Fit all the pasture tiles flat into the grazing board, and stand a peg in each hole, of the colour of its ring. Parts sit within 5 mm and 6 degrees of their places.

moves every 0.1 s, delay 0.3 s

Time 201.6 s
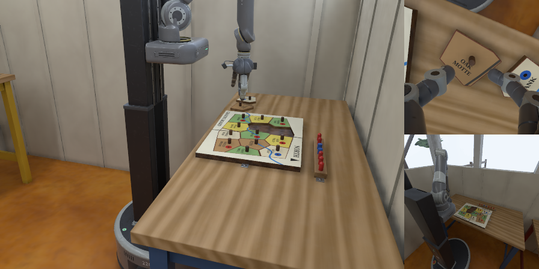C524 R548615642499600502499498600048t500463676i530624657m500534678r470625657e534448624

R499507500t500503500m500498500
R499510500t500503499m500496499r500499501
R499511500t500502500m500499500r500499500
R499510500t500505500m500496500r500499500
R500509500t500501500m500499500
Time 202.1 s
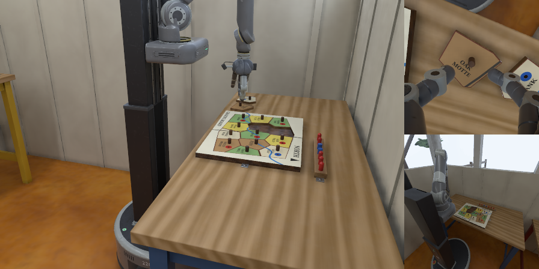C524 R547617642499600501499498600047t500463676i530624657m500534678r470625657e535449626

R500508500t500504499i500499501m500493499r500499501
R500507500t500505500i500500499m500496500r500501499
R500505500
R500504500i500501499m500497501
R500503500t500499500m500500501r500501500
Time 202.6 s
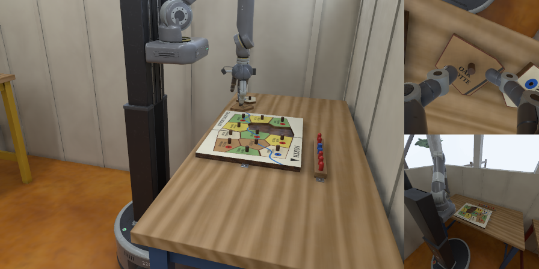C524 R547622642499600501499499600039t500468676i530624657m500530677r470624657e538453634

R500502500t500504499i500503497m500494499r500500501
Rt500501500i500503497m500499500r500500501
Rt500505499i500501499m500492498r500497503
R500500500t500499500i500504496m500499500r500499500
Rt500504499i500503498m500493498r500499501
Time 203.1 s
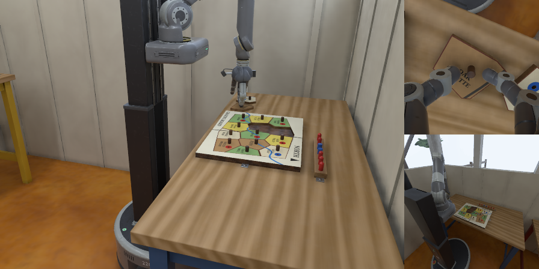C524 R547624642499600502499498600030t500472676i530622660m500526678r470626656e539455637

Rt500501501i500504496m500500501r500502498
Rt500503501i500504496m500497501
Rt500503501
Rt500504500m500496500
Rt500505500m500495500
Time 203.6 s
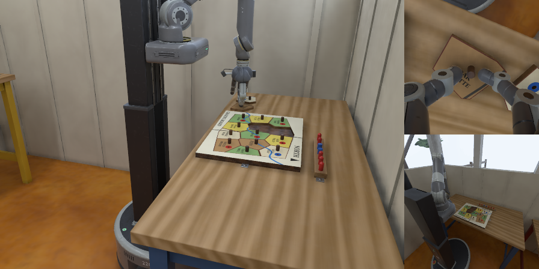C524 R547625642499600501499499600020t500475675i530622659m500519677r470622660e539455637

Rt500505500
Rt500505500m500496500
Rt500505500m500499500
Rt500503499i500499501m500495498r500502498
Rt500506497i500494505m500488495r500499501
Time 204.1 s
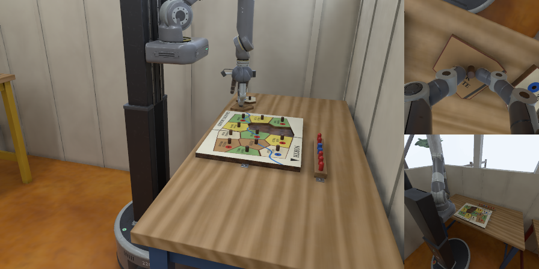C524 R547625642499600501499499600011t500480676i530625657m500515678r470622659e539455637

Rt500510495i500493506m500482492r500495504
Ri500492506r500492506
Rt500511496i500492506m500483493r500491507
Ri500492506r500492506
Ri500492505r500492505
Ri500492505
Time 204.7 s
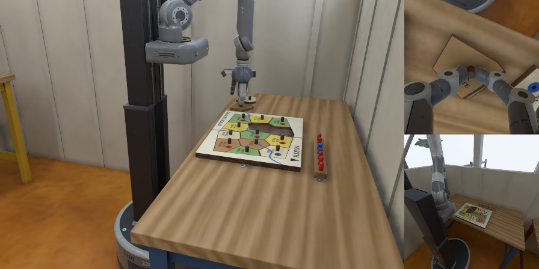C524 R547625642499600501499499600007t500483675i530618662m500513677r470617664e539456637

R499491499i500492505r500496503
R500480498i500492505r500494504
R503472492501504500500i500492505r500494503
R506470485501509500500i500492504r500501499e484477452
R507478479500513500500
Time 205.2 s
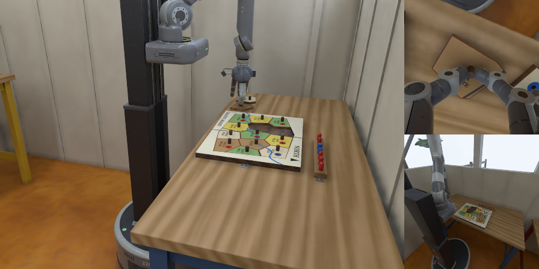C524 R547623642499600501499499600007t500483675i530606670m500513678r470607671e538454636

R507489478500516501500
R508496478500518501500i500497501
R510498477501518500500
R509498478500518500500
R508499479500518500500
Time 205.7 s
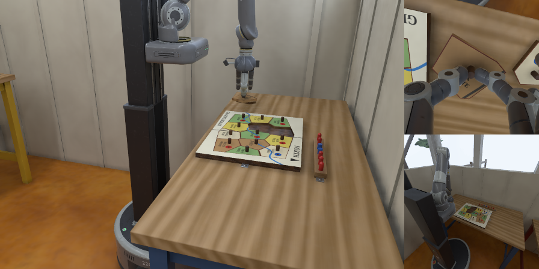C524 R550611634500600502517498598007t500483675i530596675m500513678r470602674e531444615

R508500480500517500500
R508500480500517500500
R508500481500518499500
R508500482500518499500
R507500483500517500500
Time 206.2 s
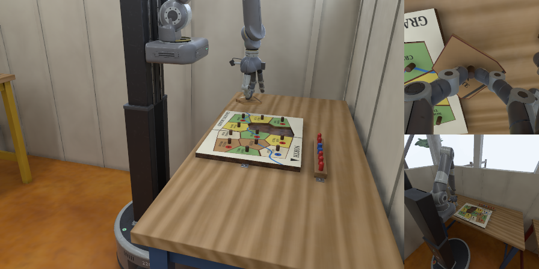C524 R556610622500600503550498587007t500483675i530594676m500513678r470603674e531444606

R507500482500517500500
R508500482500517500500
R507500483500518500500
R506499483500518500500
R507498483500517499500
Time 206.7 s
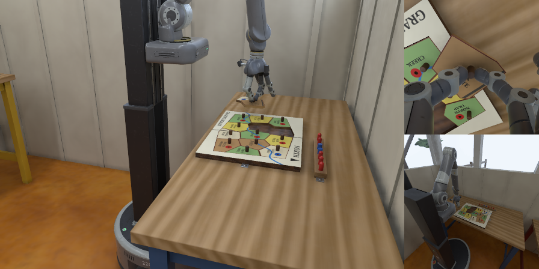C524 R561610612502600503577497564007t500483675i530594676m500513678r470603674e531445600

R507499483500517499500
R506499483500518500500
R505500483500518500500
R506500482500517500500
R507500482500517500500
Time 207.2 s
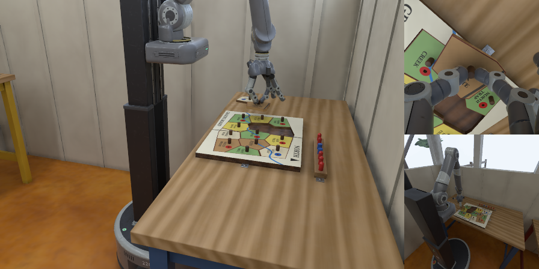C524 R565610602503600502594496535007t500483675i530594676m500513678r470603674e531446596

R507500483500518499500
R506500483499518499500
R505500484499517500500
R507500483500517500500
R508499482500518499500
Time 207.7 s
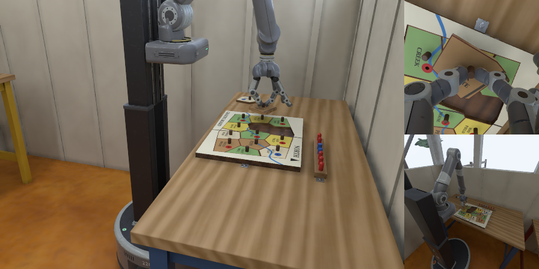C524 R570610591504600501600496500007t500483675i530594676m500513678r470603674e531447592

R507499482500518500500
R507499483500517500500
R507500483500517500500
R507500481499518499500
R507500481499518499500
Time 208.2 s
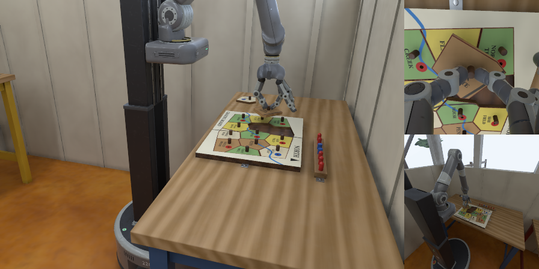C524 R573610581504600499594496466007t500483675i530594676m500513678r470603674e532448590

R508499481500517500500
R508500480500517500500
R508500478500517500500
R508501479500518499500
R507503478499518499500
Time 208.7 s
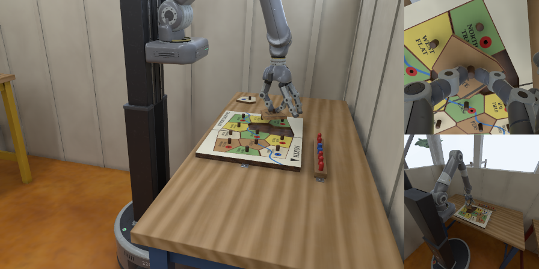C524 R578610570504600498577495436007t500483675i530594676m500513678r470603674e534450588

R508507476499517500500
R510511475500517500500
R508515481500512500500
R504516489499506500500
R501511496
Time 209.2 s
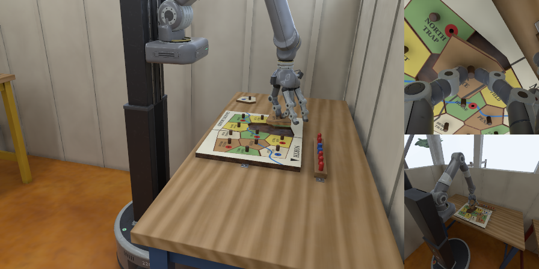C524 R582612557503600496550495414007t500483675i530594676m500513678r470603674e538455585

hold
hold
R500501501500498500500
R501502501500497501500
R501503501
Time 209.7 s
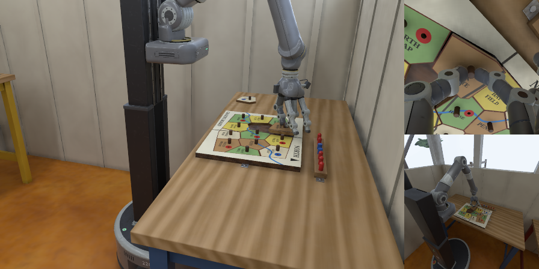C524 R584618551502600495539495408007t500483675i530594676m500513678r470603674e542461582

R501502501
R500501501
hold
hold
hold
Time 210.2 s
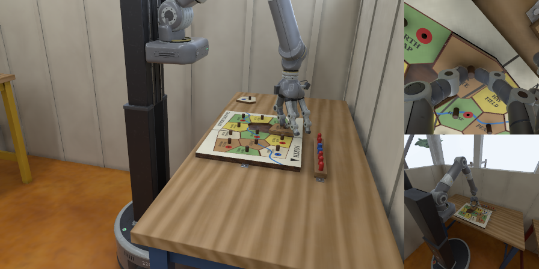C524 R584619551502600495542495409007t500483675i530594676m500513678r470603674e543462582

hold
R500501499
R500502499
R500502500
R500501500
R500502500
R500502500
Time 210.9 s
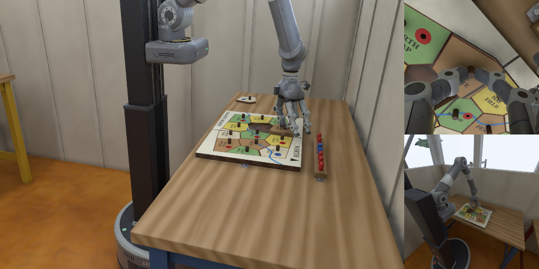C524 R584620551502600495542495409007t500483675i530594676m500513678r470603674e543463582

R500502501
R500503501
R499503500
R499503499
hold
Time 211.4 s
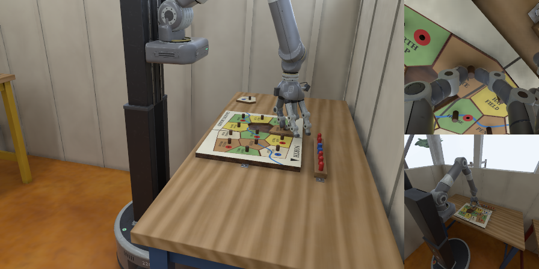C524 R584621551502600495542495409007t500483675i530594676m500513678r470603674e544463582

R500502500
hold
R500501500
hold
R500501500
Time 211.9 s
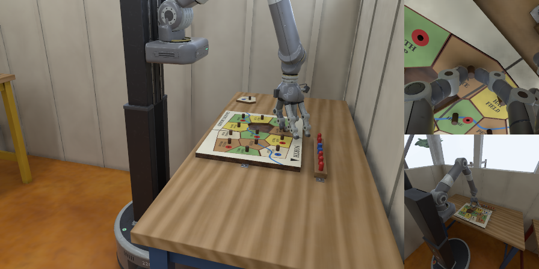C524 R584623551502600495542495409007t500483675i530594676m500513678r470603674e545464581

R500502500
R500500500
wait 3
R500500500
hold
hold
R500500500500499500500
hold
R501500500
hold
hold
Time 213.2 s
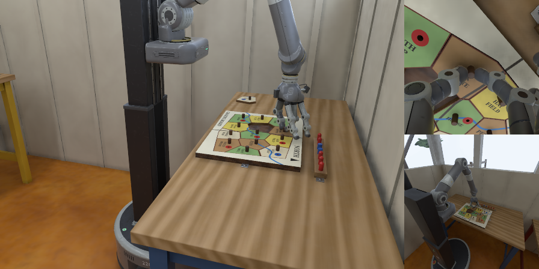C524 R584623551502600495542495410007t500483675i530594676m500513678r470603674e545465581

Rt500509497m500485494
Rt500504499m500494498r500502499
Rt500499500m500501500r500501500
Rt500498500m500502500
Rt500497500m500503500
Rt500497500r500499500
Ri500504498m500503500r500502499
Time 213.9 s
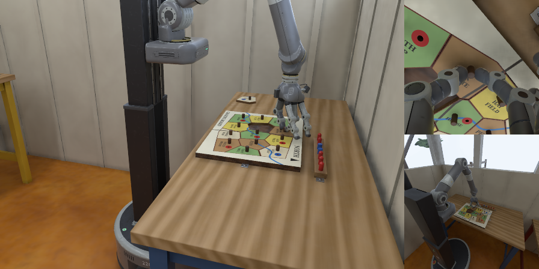C524 R584623551502600495543495410008t500482676i530594676m500514678r470603673e545465581

Rt500499500i500514493r500510494
Rt500499500i500520489m500503500r500515490
R500499500t500497500i500520488m500504500r500513490
R500498500t500498500i500515489m500503500r500508494
R500497500t500494500i500511492m500506500r500505496
R500497500i500507494r500505496
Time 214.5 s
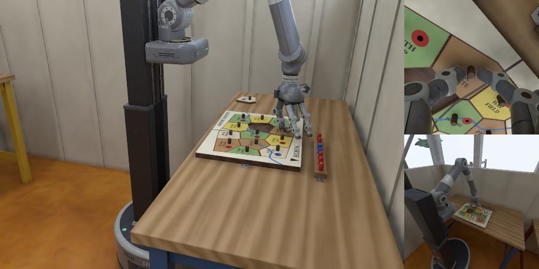C524 R584623551502600495543495410016t500479676i530606670m500519678r470610669e545465581

R500498500r500505496
R500499500i500502498r500505496
Rr500505495
Rr500504496
R500499500r500504496
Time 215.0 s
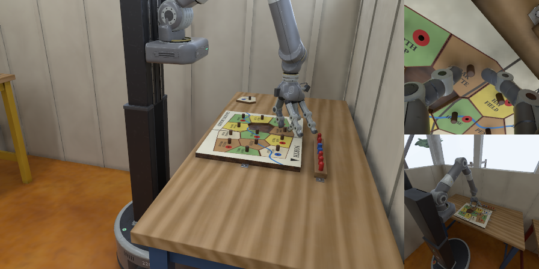C524 R585621551502600495543495410028t500473676i530623658m500525678r470619662e544464582

R499491501500502500500r500503497
R498482503500503500500
R497478515500502500500
R495480530r500503497
R494488541r500503497
R494495545501499501500t500499500m500501500r500503497
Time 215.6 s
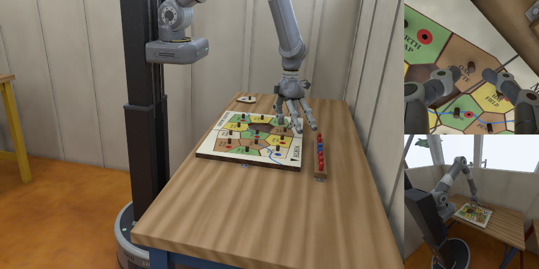C524 R584617552502600495540495409030t500472676i530624657m500526678r470619662e542461583

R494499545r500507494
R494500544t500498500m500502500
R493500544500499500500
R492500545501499500500t500498500m500502500
R493499544501499500500
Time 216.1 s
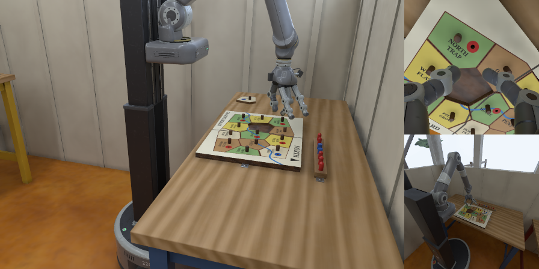C524 R581611573501600496540496409031t500472676i530624657m500526678r470618663e539453597

R493500544t500498500m500502500
R492500546501499500500t500498500
R492500547501499501500t500498500m500502500
R493499546t500498500m500502500
R492500546501499500500t500498500
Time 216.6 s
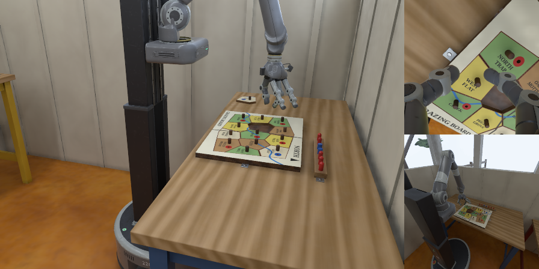C524 R577611598502600496542496409035t500470676i530624657m500529678r470625657e538450612

R492500546501498500500t500498500m500502500
R492499545t500498500
R491500545t500498500m500502500
R491501544501499500500t500498500
R492501544t500497500m500502500
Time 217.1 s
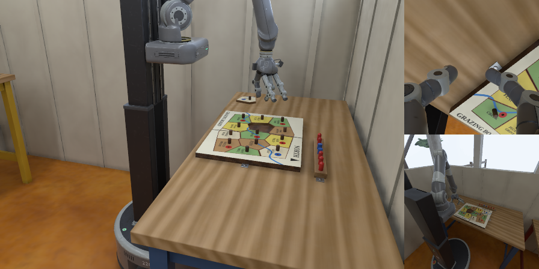C524 R572611624501600497544497410040t500467676i530624657m500531678r470625657e534449629

R493501544501499500500t500498500
R493504544
R493507542
R495508534501499500500
R496506523
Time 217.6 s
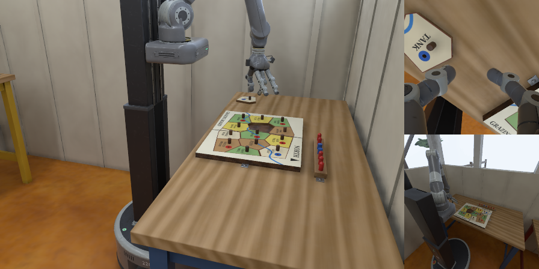C524 R568612649501600498545498411046t500464676i530624657m500534678r470625657e529450645

R497503511
hold
R500500500
hold
hold
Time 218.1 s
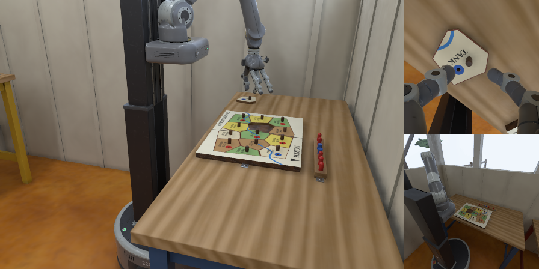C524 R565615665501600499546498411047t500464676i530624657m500534678r470625657e527453655

hold
R499504500
R499508501t500501500m500499500
R499511501t500504499i500499501m500494499r500499501
R499512501t500504500i500501500m500496500r500500499
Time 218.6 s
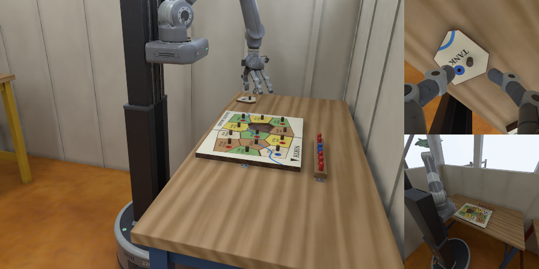C524 R565615665501600499546499411047t500464676i530624657m500534678r470625657e527453655

R499510501t500503499i500500501m500496499r500499500
R499508501t500506499i500495504m500492498r500497502
R499507500t500505500i500499500m500495500r500503497
R500506500i500502498
R501506500t500504500m500498501
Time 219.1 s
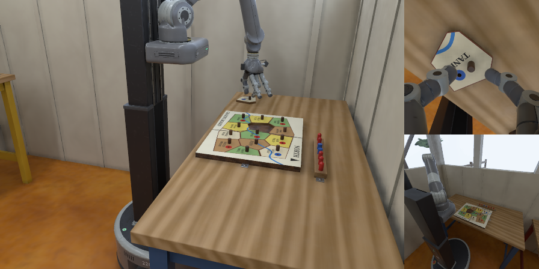C524 R565621666501600499546499411039t500467676i530625657m500530678r470622660e530457656

R500505500t500501500i500502499m500499500
R499504500t500504499i500497503m500493498r500503497
Rt500501500i500499501m500498500r500504496
R500501500t500505499i500497502m500492498r500502498
Rt500500501i500501499m500500501r500505495
